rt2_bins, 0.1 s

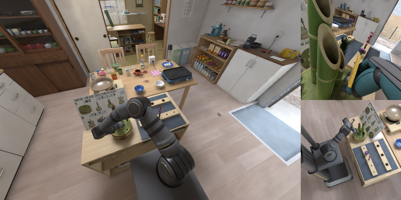R 454 211 148, 44 4 -90, 7 -100 -1, 4, tips 13 29 105, 17 45 105, 3 46 105. Base. Camera 14 131 848, 63 -25 -73, -36 -93 0

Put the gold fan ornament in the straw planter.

0 128 128 126 128 128 128 255 128 128 128 128 128 128 128 128 128 128 128 128
